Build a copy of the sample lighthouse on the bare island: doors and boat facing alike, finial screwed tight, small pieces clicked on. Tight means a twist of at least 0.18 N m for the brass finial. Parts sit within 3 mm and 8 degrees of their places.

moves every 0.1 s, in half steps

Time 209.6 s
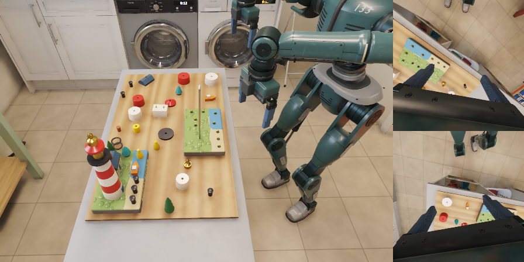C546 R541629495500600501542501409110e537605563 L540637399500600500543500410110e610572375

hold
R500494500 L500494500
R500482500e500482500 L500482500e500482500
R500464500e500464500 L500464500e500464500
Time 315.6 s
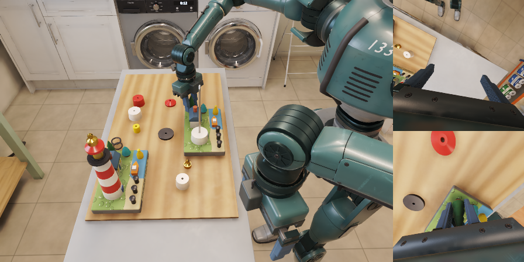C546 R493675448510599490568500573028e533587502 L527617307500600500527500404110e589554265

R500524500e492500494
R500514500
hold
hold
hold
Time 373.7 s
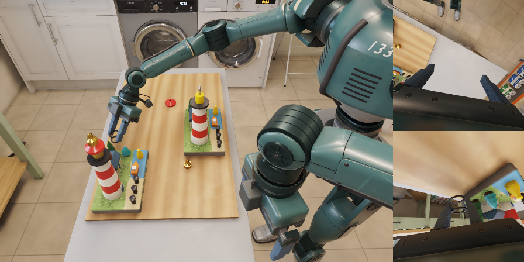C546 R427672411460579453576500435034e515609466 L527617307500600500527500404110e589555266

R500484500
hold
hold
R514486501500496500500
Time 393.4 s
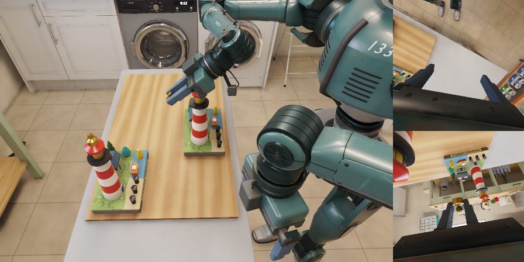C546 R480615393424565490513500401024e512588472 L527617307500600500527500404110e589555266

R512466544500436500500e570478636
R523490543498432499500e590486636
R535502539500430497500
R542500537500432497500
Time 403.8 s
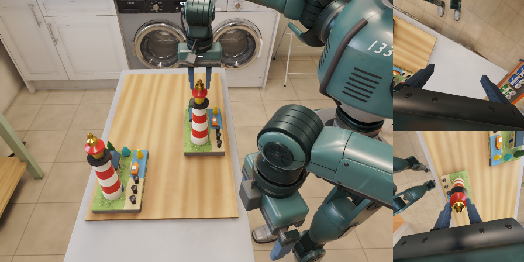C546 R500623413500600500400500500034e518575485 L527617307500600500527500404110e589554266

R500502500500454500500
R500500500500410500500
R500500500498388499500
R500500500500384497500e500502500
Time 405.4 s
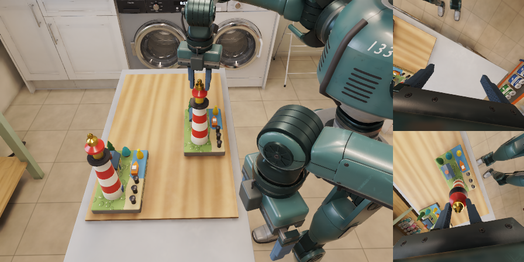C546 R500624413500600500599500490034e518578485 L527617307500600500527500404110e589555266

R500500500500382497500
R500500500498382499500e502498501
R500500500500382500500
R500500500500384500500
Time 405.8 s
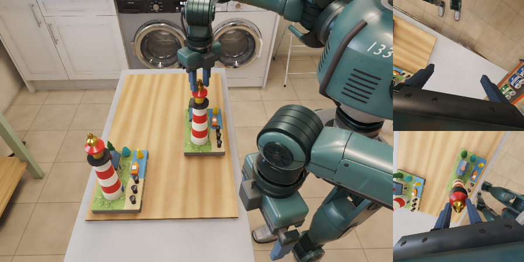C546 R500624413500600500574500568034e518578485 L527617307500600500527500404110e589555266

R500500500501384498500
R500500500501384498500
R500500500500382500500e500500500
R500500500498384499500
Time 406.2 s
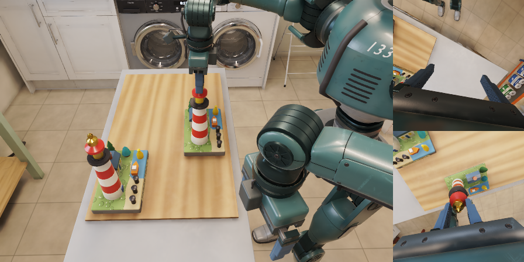C546 R501624413500600500499500600034e518580484 L527617307500600500527500404110e589555266

R500500500498384499500
R500502500501384498500
R500500500500384500500e503498500
R500500500500392500466
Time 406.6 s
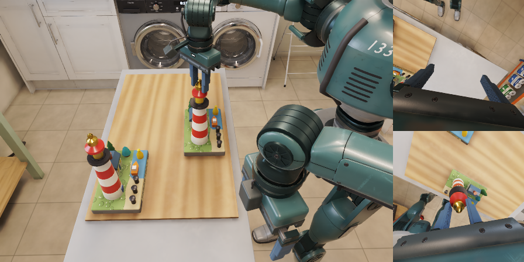C546 R500624413500600500425500567034e518580484 L527617307500600500527500404110e589554266

R500498500500430500500
R500500500501472498500
hold
R501500498500508500500
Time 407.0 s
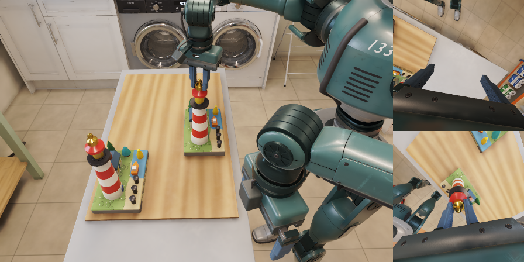C546 R500624413500600500408500540024e518580484 L527617307500600500527500404110e589554266

R501500498499546502500
R501500498499588502500
R501500498499612502500e502494501 Le499500502
R501500498499618502500
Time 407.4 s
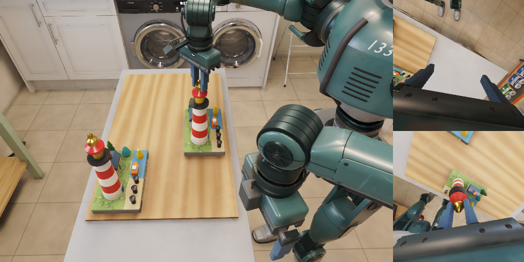C546 R500624413500600500441500581024e518580485 L527617307500600500527500404110e589554266

R501500498499616502500
R500500500502616501500
R500500500502616501500e500494500
R500500500502618501500
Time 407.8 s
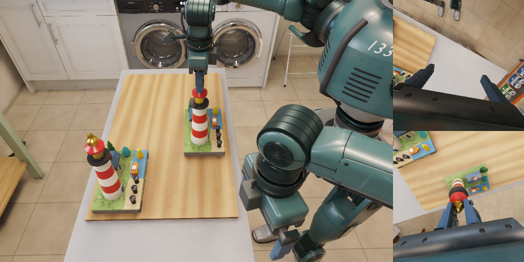C546 R500624413500600500520500598024e518579485 L527617307500600500527500404110e589554266

R500500500502618501500
R500500500502616501500
R500498500500616503500e500492497
R500498500500616503500
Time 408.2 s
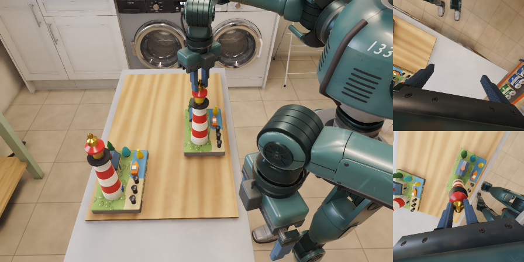C546 R500624413500600500586500551024e518579485 L527617307500600500527500404110e589554266

R500498500499618502500
R502498501499618502500
R502498501500618503500e502492504
R502498501502616501500
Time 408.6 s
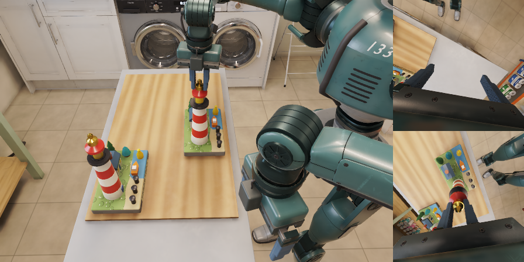C546 R500624413500600500595500470024e518578485 L527617307500600500527500404110e589555266

R502498501502616501500
R502498501502616501500
R502498501500616503500
R502498501500618503500e502488501
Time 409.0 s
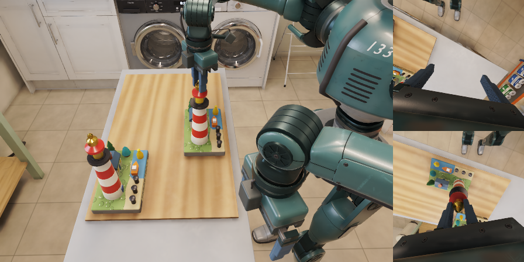C546 R500624413500600500542500409024e518578485 L527617307500600500527500404110e589555266

R503498500502618501500
R503498500500616500500
R503498500500616500500
R503498500502616501500
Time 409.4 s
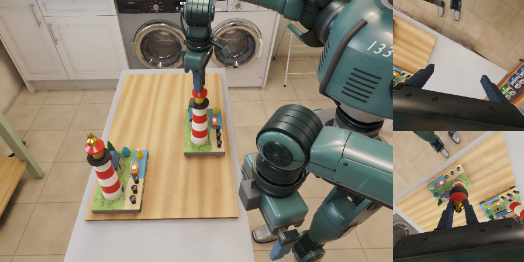C546 R500624413500600500460500408024e518576485 L527617307500600500527500404110e589554266

R503498500502616501500
R503498500500616503500e502488501
R503498500499618502500
R501498498499610502500
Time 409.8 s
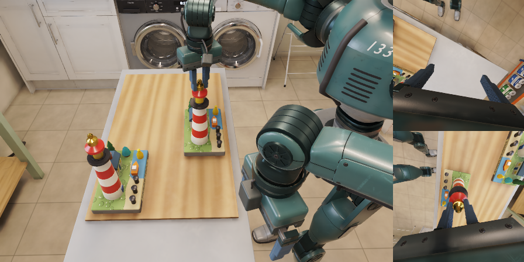C546 R500624413500600500405500468024e518575485 L527617307500600500527500404110e589554266

R501498498500570500500
R501498498500526500500
hold
hold
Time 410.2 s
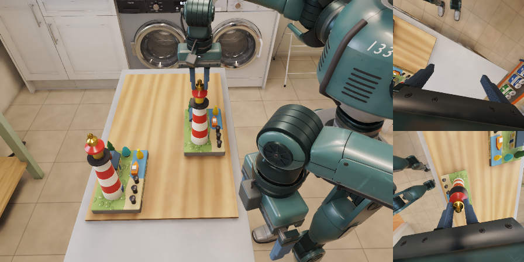C546 R500624413500600500400500499024e518575485 L527617307500600500527500404110e589554266

R501498498500500500515
R501498498500500500509
hold
hold
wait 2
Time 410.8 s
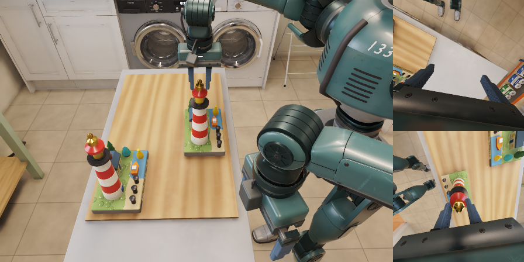C546 R500624413500600500400500499033e518575485 L527617307500600500527500404110e589554266

R500502500500492500500
R500502500500454500500
R500502500500412500500
R500500500500388500500e500500500
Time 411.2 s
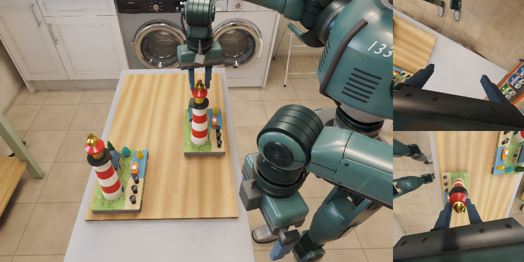C546 R500624413500600500405500468033e518576485 L527617307500600500527500404110e589554266

R500500500501384498500
R500500500500384497500
R500500500500382497500
R500500500498384499500
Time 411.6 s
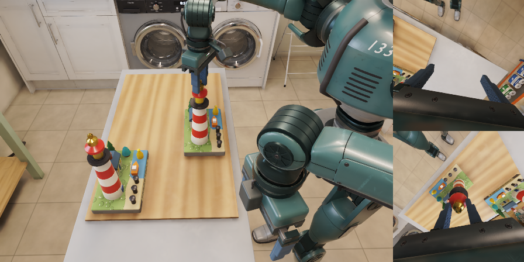C546 R500624413500600500461500408033e518577485 L527617307500600500527500404110e589554266

R500500500500384500500e500498497
R500500500500382500500
R500498500501382498500
R502500501501384498500
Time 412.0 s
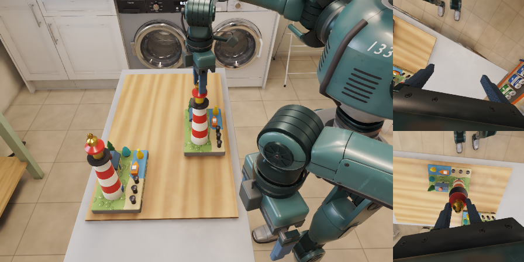C546 R500624413500600500542500409033e518577485 L527617307500600500527500404110e589555266

R500500500501384498500e500500503
R500500500500384500500
R500500500500384500500
R500500500501382498500
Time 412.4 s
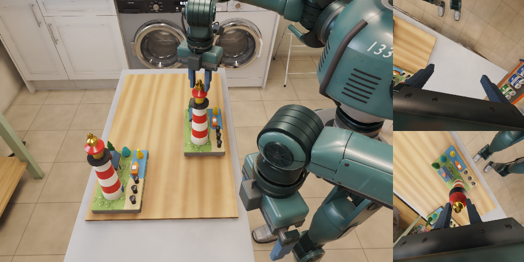C546 R501624413500600500596500471033e518578485 L527617307500600500527500404110e589555266

R500500500501384498500e500500503
R500500500500384497500
R500500500500384497500
R500502500500382500500
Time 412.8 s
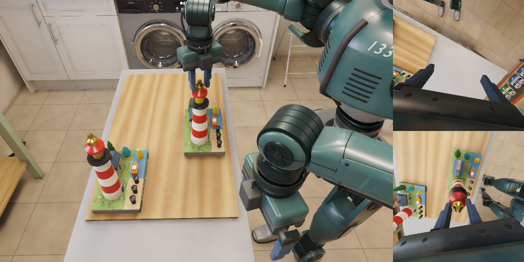C546 R501624413501600500586500551033e518579485 L527617307500600500527500404110e589554266

R500500500500384500500e500502500
R500500500500384500500
R500500500501384498500
R500500500501382498500e500500503
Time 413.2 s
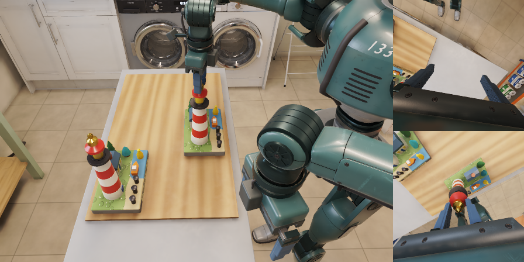C546 R501624413500600500520500598033e518580484 L527617307500600500527500404110e589554266

R500500500498382499500
R500500500498382499500
R500500500501382498500
R498500499501384498500e500498497
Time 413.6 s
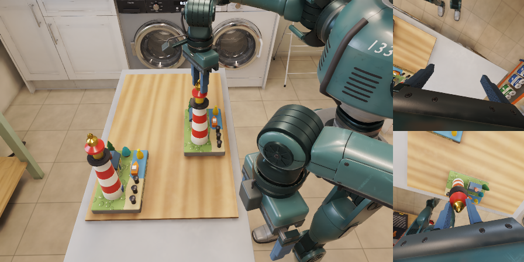C546 R501624413500600500440500580033e518580484 L527617307500600500527500404110e589554266

R498500499498392499466
R500500500498430499500
R502500501500472500500
hold
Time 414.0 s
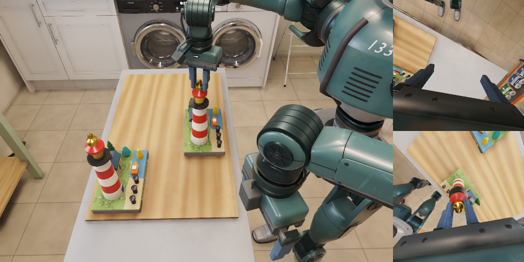C546 R500624413500600500408500539025e518580484 L527617307500600500527500404110e589554266

R502500501500508500500
R502500501500544500500
R502500501500584500500
R503500500502606501500
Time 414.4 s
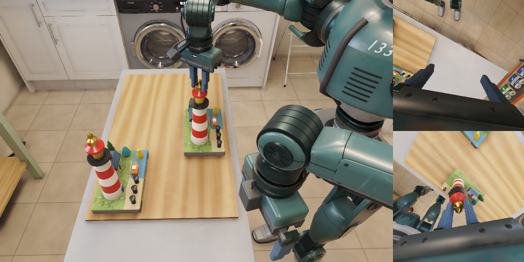C546 R500624413500600500423500564025e518580485 L527617307500600500527500404110e589554266

R503500500502610501500e501494498
R503500500500610503500
R503500500500612503500
R503500500502610501500
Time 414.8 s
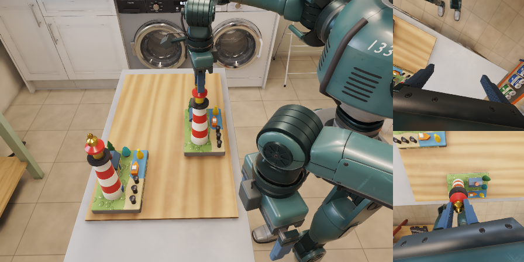C546 R500624413500600500490500600025e518580485 L527617307500600500527500404110e589554266

R503500500500612500500e500494497
R503500500500610500500
R503500500500610500500
R503500500500610500500
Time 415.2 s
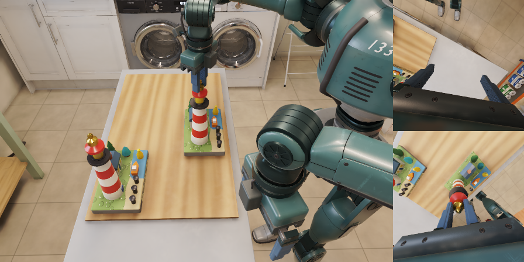C546 R500624413500600500563500577025e518579485 L527617307500600500527500404110e589554266

R501498498502610501500e500492500
R501498498502612501500
R501498498500610503500
R501498498499610502500
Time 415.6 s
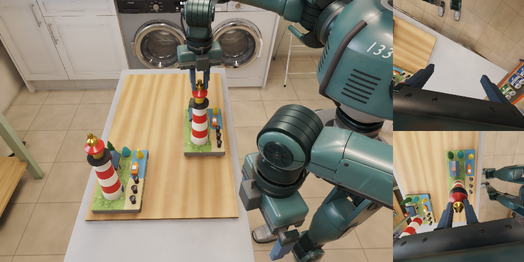C546 R500624413500600500600500510025e518578485 L527617307500600500527500404110e590555266

R501498498499610502500
R501498498499610502500e502492504
R501498498500610503500
R501498498500608503500
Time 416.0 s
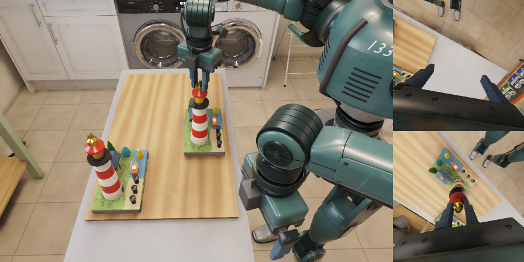C546 R500624413500600500577500437025e518577485 L527617307500600500527500404110e589554266

R501498498500608503500
R500498500500610503500e502494504
R500498500500610503500
R500498500502610501500
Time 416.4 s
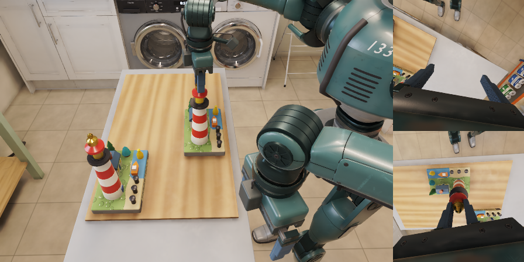C546 R500624413500600500510500400025e518577485 L527617307500600500527500404110e589554266

R500498500500608500500
R500498500502608501500e500492500
R500498500502610501500
R500498500500610503500
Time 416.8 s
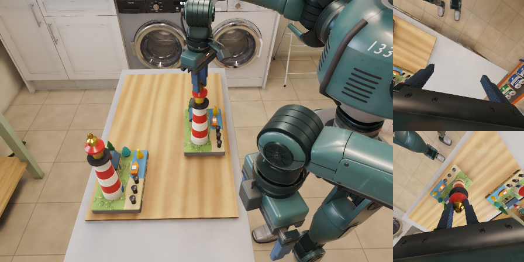C546 R500624413500600500437500422025e518576485 L527617307500600500527500404110e589554266

R500498500500610503500
R500498500500608503500e502492504
R500498500499602502500
R500498500499566502500
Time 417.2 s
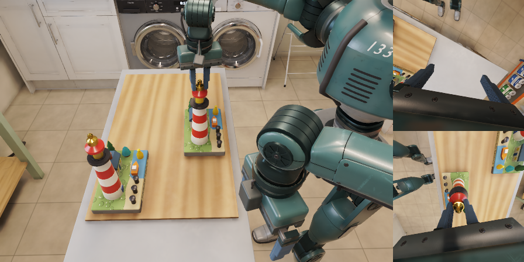C546 R500624413500600500401500488025e518575485 L527617307500600500527500404110e589555266

R502498501500526500500
hold
hold
R502498501500500500514
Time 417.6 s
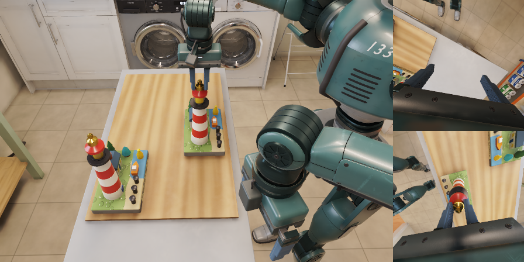C546 R500624413500600500400500499025e518575485 L527617307500600500527500404110e589555266

R502498501500500500509
hold
hold
hold
hold
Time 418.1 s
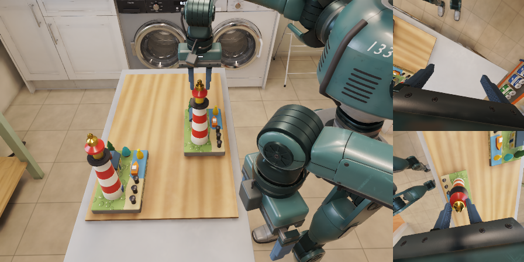C546 R501624413500600500400500499034e518575485 L527617307500600500527500404110e589555266

R500502500500492500500
R500502500500452500500
R498502499500410500500
R500500500500390500500e500500500
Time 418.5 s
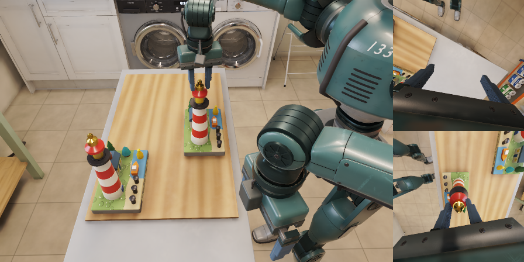C546 R500624413500600500405500468034e518576485 L527617307500600500527500404110e589555266

R500500500501384498500
R500500500501382498500
R501500498500382497500
R500500500500382497500e500502500
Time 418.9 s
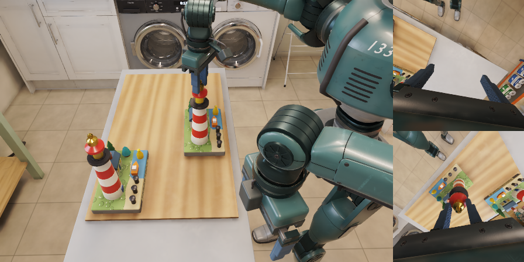C546 R500624413500600500461500408034e518577485 L527617307500600500527500404110e589554266

R500500500500384500500
R500500500500384500500
R500500500501384498500
R500500500501384498500e500500503
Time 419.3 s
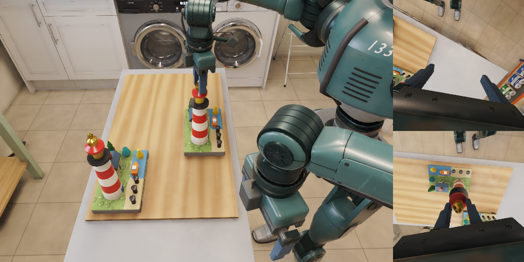C546 R500624413500600500542500409034e518578485 L527617307500600500527500404110e589554266

R500500500498382499500
R500500500498382499500
R500500500501382498500
R500500500501384498500e498502496
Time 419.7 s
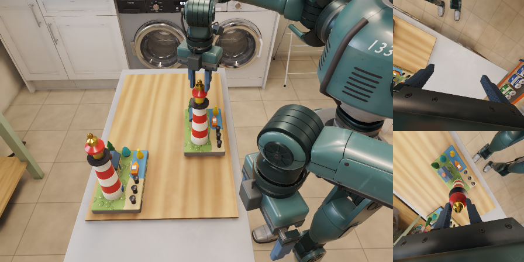C546 R501624413500600500596500470034e518578485 L527617307500600500527500404110e589554266

R500500500500384500500
R500500500500384500500
R500500500500384500500e500500500
R500500500501384498500
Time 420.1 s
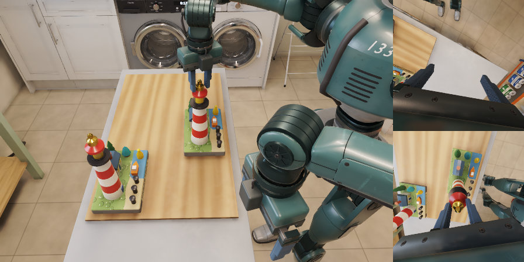C546 R501624413500600500586500551034e518579485 L527617307500600500527500404110e589554266

R500500500501382498500
R500500500500382497500
R500500500498382499500e502500501
R500500500500384500500
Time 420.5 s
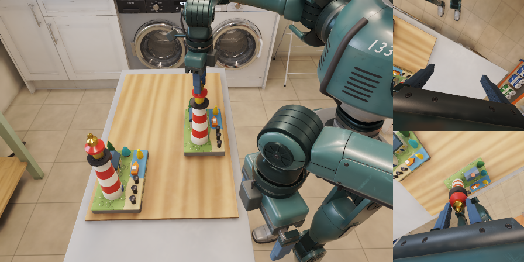C546 R500624413500600500520500598034e518580485 L527617307500600500527500404110e589554266

R500500500500384500500
R500500500501384498500
R500500500500382497500e500500500 Le502500501
R500500500498382499500
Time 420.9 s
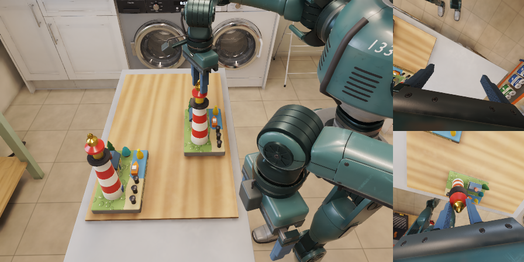C546 R500624413500600500441500581034e518580484 L527617307500600500527500404110e589554266

R500500500498390499466
R500500500500430500500
R500500500500472500500
R501500498
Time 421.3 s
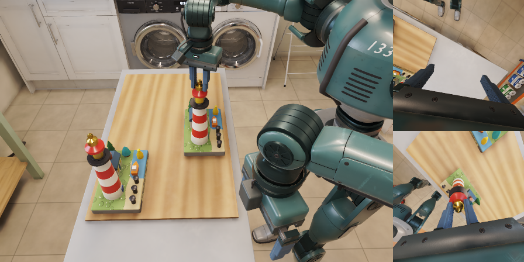C546 R500624413500600500408500540025e518581485 L527617307500600500527500404110e589554266

R501500498500508500500
R501500498500546500500
R501500498500588500500e501492498
R501500498500612503500
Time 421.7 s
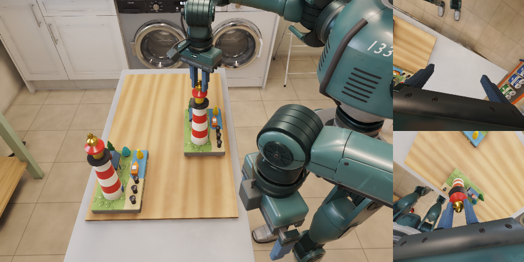C546 R500624413500600500425500566024e518580485 L527617307500600500527500404110e589554266

R501500498500618503500
R500500500500618503500
R500500500502618501500e501496498
R500500500502618501500
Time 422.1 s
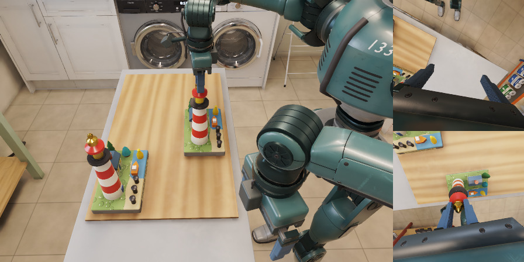C546 R500624413500600500499500600024e518580485 L527617307500600500527500404110e589554266

R500500500502616501500
R500500500502616501500
R500500500502616501500e500490500
R500500500502616501500
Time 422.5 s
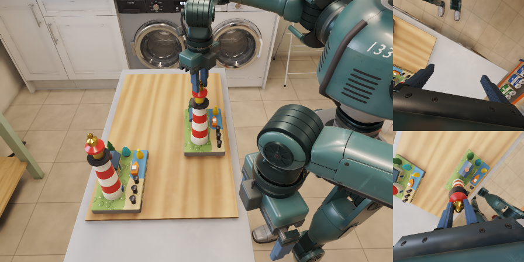C546 R500624413500600500573500568024e518579485 L527617307500600500527500404110e590554266

R500500500502618501500
R500498500500618503500
R502498501500616503500
R502498501500616503500e502494504
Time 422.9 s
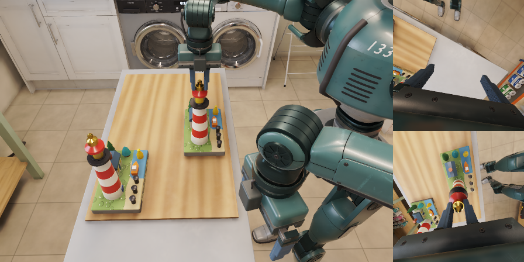C546 R500624413500600500600500491024e518579485 L527617307500600500527500404110e589554266

R502498501499618502500
R502498501499618502500
R502498501502618501500
R502498501502616501500e500492500
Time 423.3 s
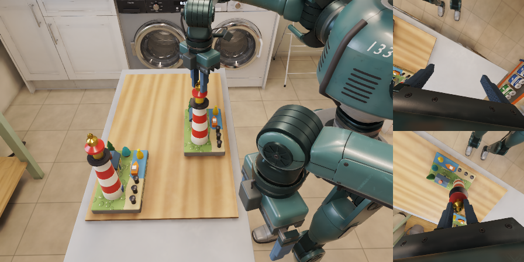C546 R500624413500600500559500419024e518578485 L527617307500600500527500404110e589554266

R502498501502616501500
R503498500500616503500
R503498500500616503500
R503498500502616501500e500490500
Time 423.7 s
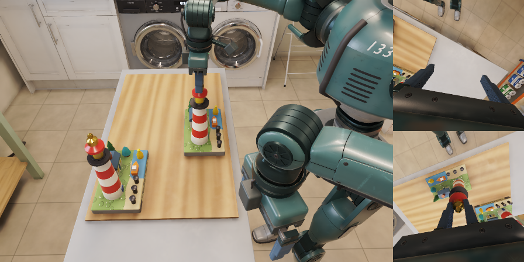C546 R500624413500600500481500402024e518577485 L527617307500600500527500404110e589554266

R503498500500618500500
R503498500500618500500
R503498500500616500500
R501498498500616503500
